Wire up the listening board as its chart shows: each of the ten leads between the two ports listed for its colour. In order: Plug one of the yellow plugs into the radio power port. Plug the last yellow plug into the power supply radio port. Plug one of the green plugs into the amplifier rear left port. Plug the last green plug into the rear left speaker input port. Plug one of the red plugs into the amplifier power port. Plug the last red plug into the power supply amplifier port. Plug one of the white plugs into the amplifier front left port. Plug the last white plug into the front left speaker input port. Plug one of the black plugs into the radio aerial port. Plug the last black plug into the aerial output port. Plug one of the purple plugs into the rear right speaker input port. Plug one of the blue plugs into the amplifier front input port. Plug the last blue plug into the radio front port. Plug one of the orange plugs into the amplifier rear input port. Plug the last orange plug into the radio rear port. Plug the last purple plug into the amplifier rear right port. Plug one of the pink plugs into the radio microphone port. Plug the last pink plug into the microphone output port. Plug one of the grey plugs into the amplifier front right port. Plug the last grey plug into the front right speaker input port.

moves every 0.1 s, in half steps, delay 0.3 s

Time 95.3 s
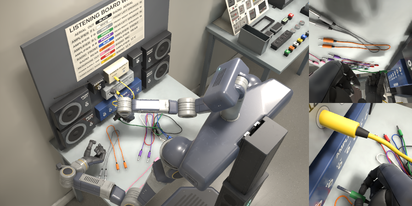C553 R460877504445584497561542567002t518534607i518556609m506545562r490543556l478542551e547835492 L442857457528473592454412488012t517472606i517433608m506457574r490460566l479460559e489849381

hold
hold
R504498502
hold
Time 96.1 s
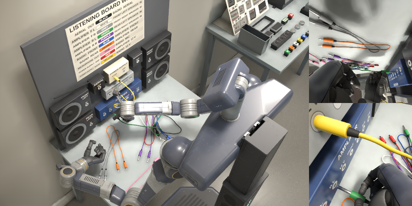C553 R459877506439579502558543570002t518534607i518556609m506545562r490543556l478542551e550837494 L442857457528473592454412488012t517472606i517433608m506457574r490460566l479460559e489849381

R499494506
R501490506
R501488508500502502500
R503490508
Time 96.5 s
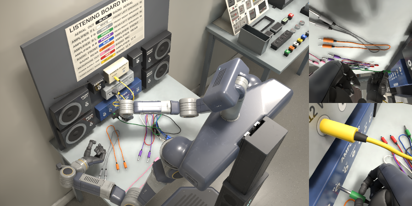C553 R457877507439579502558543569002t518534607i518556609m506545562r490543556l478542551e549836494 L442857457528473592454412488012t517472606i517433608m506457574r490460566l479460559e489849381

R502494504
R500498502
R497500504
R491500509
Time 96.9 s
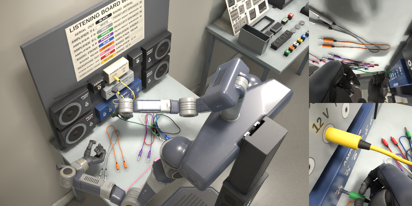C553 R457875509439579503559543569002t518534607i518556609m506545562r490543556l478542551e548835494 L442857457528473592454412488012t517472606i517433608m506457574r490460566l479460559e489849381

R488498514t502510494
R486498516t502512493i502489493
R486498514t502514492i503487492
R486494514t503516491i503486491
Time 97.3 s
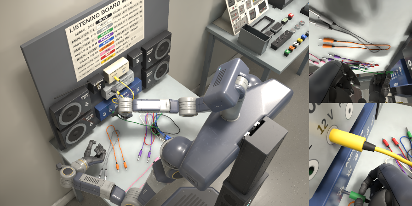C553 R456875509439579503559543569002t518534607i518556609m506545562r490543556l478542551e547834494 L442857456528473592454412488012t517472606i517433608m506457574r490460566l479460559e489849381

R486494514t504517490i504484490
R486494514t504519489i504483488
R486494514
R486492514
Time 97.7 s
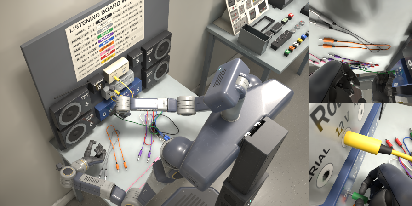C553 R453875512439579503559543569002t517534607i518556608m506545562r490543556l478542551e545831494 L442857456528473592454412488012t517472606i517433608m506457574r490460566l479460559e489849381

hold
R491492509
hold
hold
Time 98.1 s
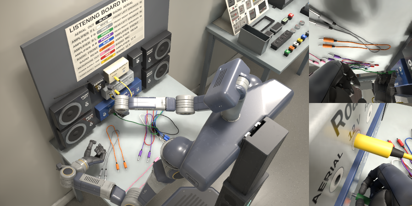C553 R452875513439579503559543568002t516534607i518557609m506545562r490543556l478542551e543830494 L442857456528473592454412488012t517472606i517433608m506457574r490460566l479460559e489849381

hold
hold
hold
hold
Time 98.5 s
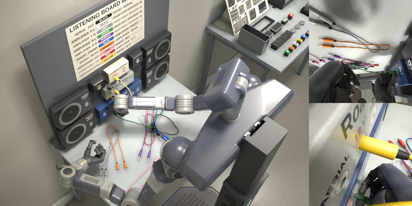C553 R451875513439579503559543568002t516534607i518557609m506545562r490543556l478542551e543829494 L442857457528473592454412488012t517472606i517433608m506457574r490460566l479460559e489849381

hold
hold
hold
hold
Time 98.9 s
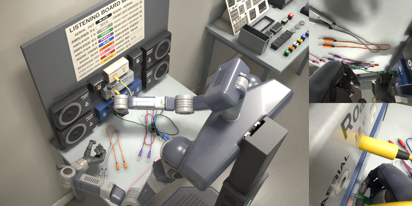C553 R451875513439579503559543568002t516534607i518557609m506545562r490543556l478542551e543829494 L442857456528473592454412488012t517472606i517433608m506457574r490460566l479460559e489849381

R495494509
R493494511
R491492509
R491490507
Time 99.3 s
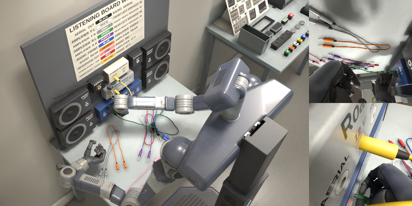C553 R451875513439579503559543568002t516534607i518557609m506545562r490543556l478542551e543829494 L442857456528473592454412488012t517472606i517433608m506457574r490460566l479460559e489849381

R493488507t506519489
R495486507
hold
R495488507
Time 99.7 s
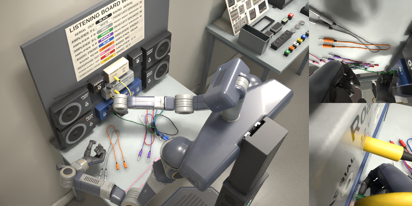C553 R450875514439579503559543568002t516534607i518557609m506545562r490543556l478542551e542828493 L442857456528473592454412488012t517472606i517433608m506457574r490460566l479460559e489849381

R493494505
R493498505
R492500503
R494498503
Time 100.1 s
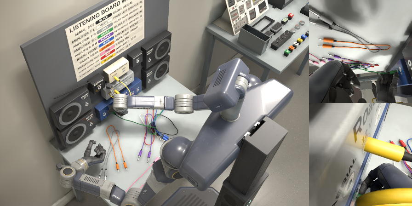C553 R450875514439579503559543568001t517535607i518557609m506545562r490543556l478542551e542828493 L442857456528473592454412488012t517472606i517433608m506457574r490460566l479460559e489849381

R495496505500500500500
R497494506
hold
hold
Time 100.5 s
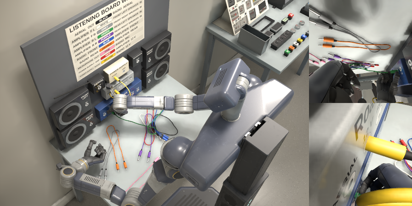C553 R450876514439579503559543568001t518535607i518557609m506545562r490543556l478542551e542828493 L442857456528473592454412488012t517472606i517433608m506457574r490460566l479460559e489849381

hold
R498496504
R502498502
R506498499
R510500497
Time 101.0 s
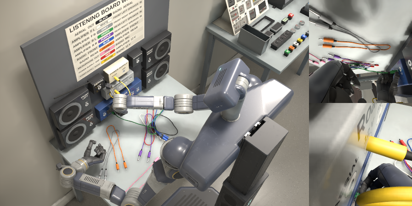C553 R450875514439579503560543568001t518535607i518557609m506545562r490543556l478542551e542828493 L442857456528473592454412488012t517472606i517433608m506457574r490460566l479460559e489849381

Rt505517490i504484489
Rt504514492i503486491
Rt503516491i503485490
Rt503518490i504484489
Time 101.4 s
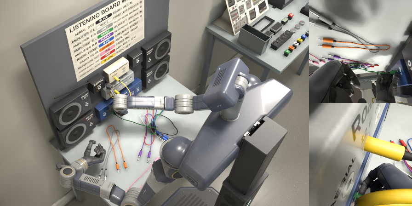C553 R450876514439579503559543568001t519534607i518556609m506545562r490543556l478542551e543829493 L441857457528473592454412489012t517472606i517433608m506457574r490460566l479460559e489849381

R506498499t502514492i503487491
Rt501505498i501495498
Rt500499500i500501500
Rt500498500i500502500
Rt500496501i499504500
Rt500495501i499505500
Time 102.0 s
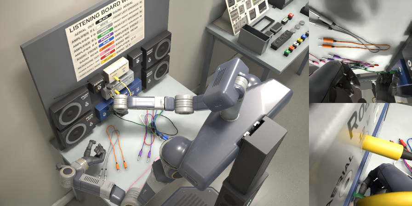C553 R451876514439579503559543568002t520534607i519556609m506545562r490543556l478542551e543829493 L442857457528473592454412488012t517472606i517433608m506457574r490460566l479460559e489849381

Rt498493499i499509499m500499505r500498504l500499504
Rt498497499i499507499m500499506l500499503
R502498500t498500499i500504499m500500506r500498507l501498506
Rm500500506r500500504l501499503
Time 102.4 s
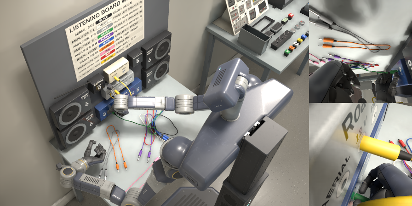C553 R451876514439579503559543568008t520530608i518560609m506545562r490543556l478542551e543829494 L442857456528473592454412488012t517472606i517433608m506457574r490460566l479460559e489849381

Rm500499505r500500504l500500503
Rm500499504l500500502
Rr500500502
R507494493l501500501
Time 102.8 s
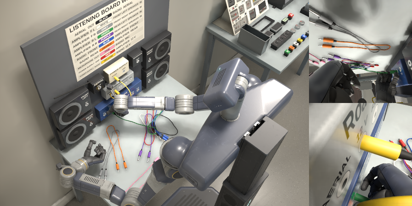C553 R451876514439579503559543568013t518527607i518567608m506545570r490541562l478539557e543829493 L442857457528473592454412488012t517472606i517433608m506457574r490460566l479460559e489849381

R516488482m500500501r500499501l501500501
R525482473
R530478464r500499501
R537468453
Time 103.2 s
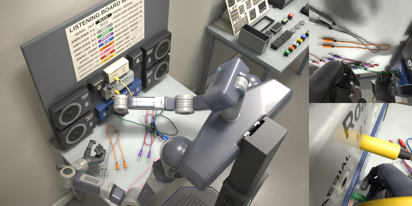C553 R451875513439579503559543568012t518528607i518567608m506543574r490541565l478540559e543830493 L442857457528473592454412488012t517472606i517433608m506457574r490460566l479460559e489849381

R542460445e516518500
R543454440
R543452440
R545450438
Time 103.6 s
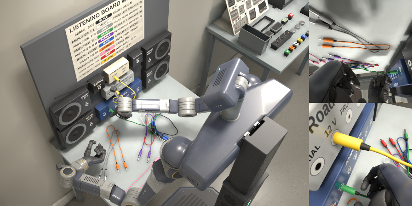C553 R457870505439579503559543568012t518528607i518567608m506543574r490540566l479539559e547835493 L442857457528473592454412488012t517472606i517433608m506457574r490460566l479460559e489849381

R541450443
R529464460
R517480478
R510488487
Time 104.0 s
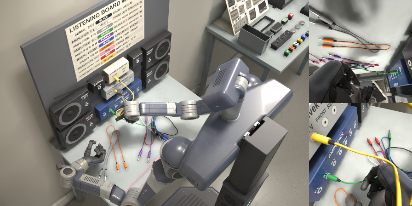C553 R468859491439579503559543568012t518528607i518567608m506543574r490540566l479539559e549838491 L442857457528473592454412488012t517472606i517433608m506457574r490460566l479460559e489849381

R510488487
R510486485
R502476480498498504500e500512452
R502476482e506528403
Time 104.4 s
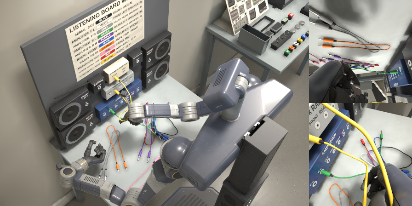C553 R471855486439579503559543568012t518528607i518567608m506543574r490540566l479539559e549838490 L442857457528473592454412488012t517472606i517433608m506457574r490460566l479460559e489849381

R515496490502500498500e513530394
R518506500e512518436
hold
hold
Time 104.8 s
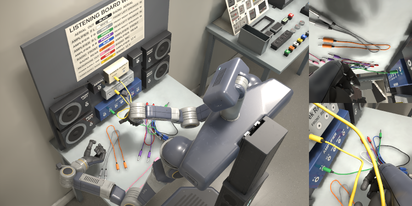C553 R471851483438578502558545568012t518528607i518567608m506543574r490540566l479539559e549841479 L442857457528473592454412488012t517472606i517433608m506457574r490460566l479460559e489849381

hold
hold
hold
hold
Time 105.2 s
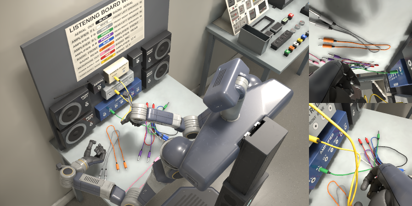C553 R473851483439579503559543569012t518528607i518567608m506543574r490540566l479539559e551843471 L442857457528473592454412489012t517472606i517433608m506457574r490460566l479460559e489849381

R522486481e510506448
R542476463e522508399
R555470453e532500377
R565460454e535488373
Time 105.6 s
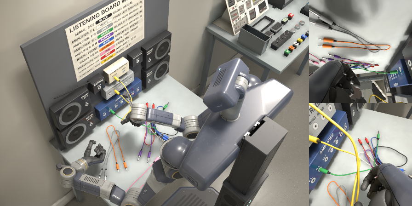C553 R473851482439579503559543569012t518528607i518567608m506543574r490540566l479539559e551843471 L442857456528473592454412488012t517472606i517433608m506457574r490460566l479460559e489849381

R572450459e536476377
R571438473e529462390
R570430492498502502500e519452409
R566428516491500507500e506450433
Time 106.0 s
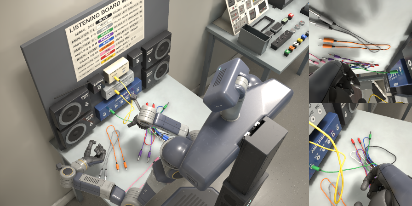C553 R484845474438579502558543569012t518528607i518567608m506543574r490540566l479539559e558843447 L442857456528473592454412488012t517472606i517433608m506457574r490460566l479460559e489849381

R565434539483500512500e494448450
R565450559478498519500e485442458
R567468573476498521500e475432463
R566482579478498521500e461416474
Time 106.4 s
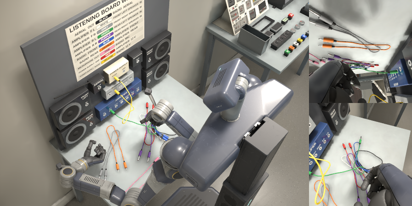C553 R498830472436577500557547568012t518528607i518567608m506543574r490540566l479539559e562835427 L442857456528473592454412488012t517472606i517433608m506457574r490460566l479460559e489849381

R562494583478500519500e441398493
R561504587476500519500e418382522
R555512590476498521500e404366556
R551520591476498521500e401364600
